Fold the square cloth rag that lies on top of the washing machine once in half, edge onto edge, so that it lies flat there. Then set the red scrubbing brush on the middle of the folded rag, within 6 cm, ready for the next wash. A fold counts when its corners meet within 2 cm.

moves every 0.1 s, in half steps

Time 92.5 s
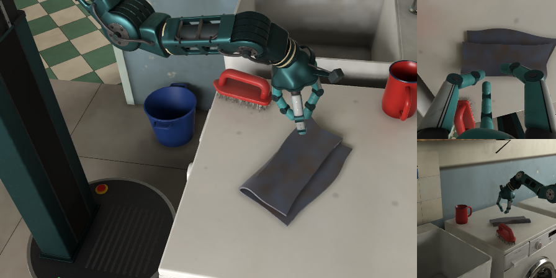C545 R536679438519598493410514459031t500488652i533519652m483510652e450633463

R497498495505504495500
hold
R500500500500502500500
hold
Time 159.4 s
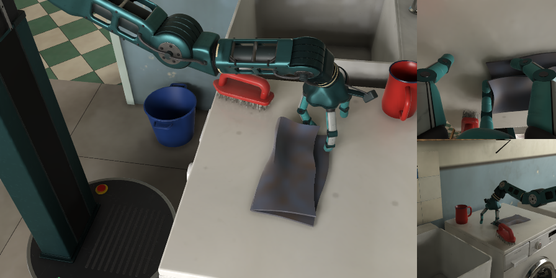C545 R551699450500600502419501441083t500425653i551529652m486508653e474643460

R507482518
R505468513
R504462503500502500500
R500464488500506500500
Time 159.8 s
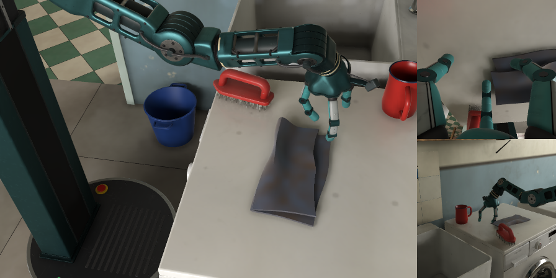C545 R552694453500600502419501442083t500425653i550529652m486508653e475642462

R498476471500512502500
R494488460499520504500
R493498456499522504500
R493502454497522504500
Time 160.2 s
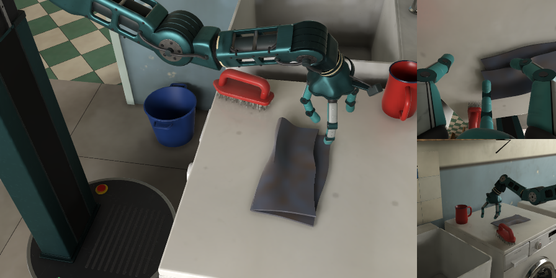C545 R551690445498600502412499452083t500425653i550529652m486508653e475640459

R493502454497524504500
R491502453498524502500
R491504455500520502500
R492506458500514502500
